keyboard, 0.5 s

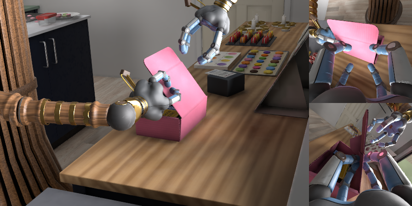R 21 454 1377, 47 4 88, 88 7 -48, 10, tips 0 -14 175, 18 1 171, 0 16 174, -13 -3 173. L 117 367 1503, -55 80 -22, -49 -10 87, 80, tips 0 50 179, 49 0 179, 0 -49 179, -49 0 179. Base. Camera 1411, -2 34 94, 100 5 0

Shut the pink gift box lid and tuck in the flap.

R> x10 middle 1 0 0 L> a21 r18 s45 i4 e5 l15
